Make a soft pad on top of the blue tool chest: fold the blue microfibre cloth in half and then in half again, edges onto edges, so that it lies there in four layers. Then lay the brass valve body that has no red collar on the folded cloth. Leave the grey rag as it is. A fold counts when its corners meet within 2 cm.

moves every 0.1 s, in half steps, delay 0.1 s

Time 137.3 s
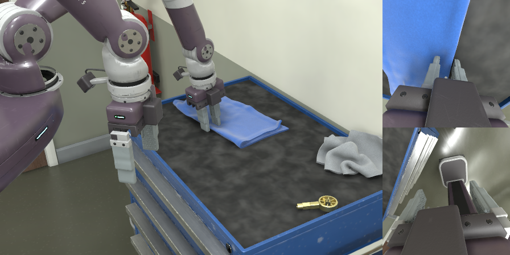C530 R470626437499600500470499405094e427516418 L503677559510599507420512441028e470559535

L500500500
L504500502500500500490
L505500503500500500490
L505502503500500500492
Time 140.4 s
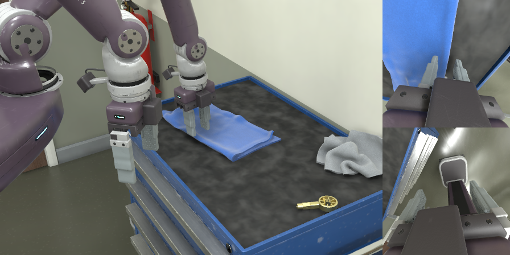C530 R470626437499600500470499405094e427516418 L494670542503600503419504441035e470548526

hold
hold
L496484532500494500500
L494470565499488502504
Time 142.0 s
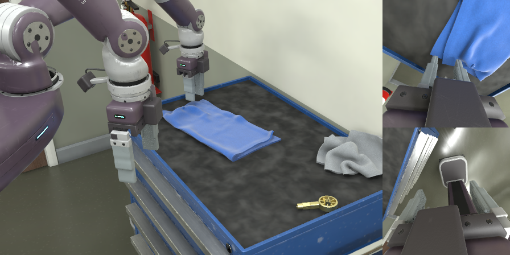C530 R470626437499600500470499405094e427516418 L492671594500600500444499417036e459570551

hold
L498500499
L498502499500500500488
L497504494
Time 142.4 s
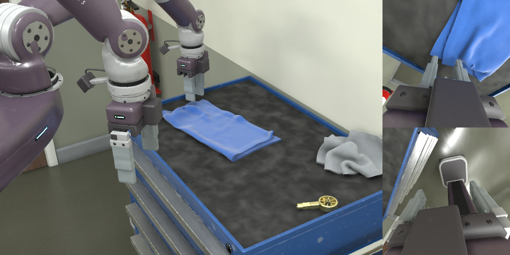C530 R470626437499600500470499405094e427516418 L492671594500600500444500417036e459570551

L496506491497502501500
L496508491
L497508494
L497508494497502501500
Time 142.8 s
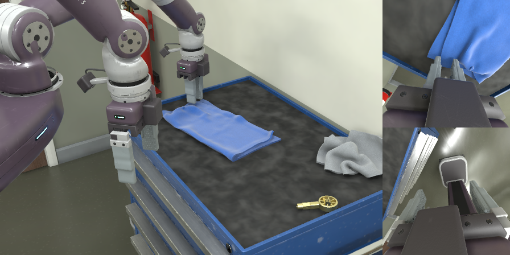C530 R470626437499600500470499405094e427516418 L492673593499600499443498418024e459571551

L498508492
L497508494
L497508496
L496508498
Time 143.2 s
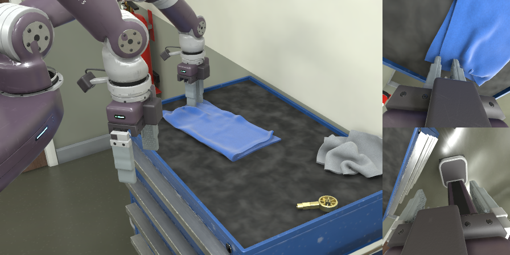C530 R470626437499600500470499405094e427516418 L492675592499600497442497418024e460573551

L496508498
L496510498
L496496498
hold
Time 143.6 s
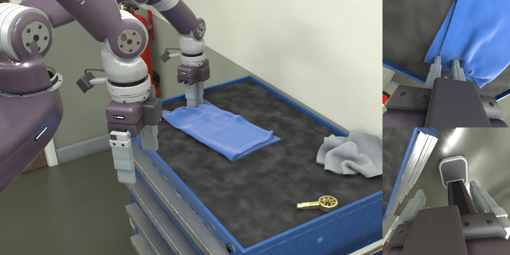C530 R469626437499600500470499405094e427516418 L492676592499600498442497418024e460575551

L498500499
hold
hold
hold
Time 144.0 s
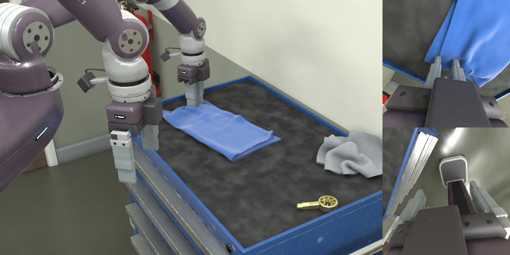C530 R470626437499600500470499405094e427516418 L492676592499600497442497418024e460574551

L496500495500500500492
L493500492500500500490
L493498492500500500490
L493498492500500500493
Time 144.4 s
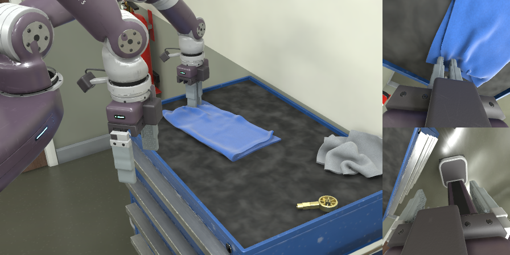C530 R470626437499600500470499405094e427516418 L491676591499600497442497418014e460574551

L493500492
L493500492
L493498492
L493498492
